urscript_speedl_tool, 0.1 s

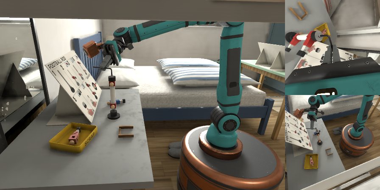R -169 179 784, -32 50 -80, -18 -87 -47, 4. Camera 414, 1 37 93, 100 -2 0

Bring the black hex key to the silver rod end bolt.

speedl(in_tool([0.006, -0.016, -0.027, -0.02, -0.54, 0.30]), a=5)
rq_move(255)
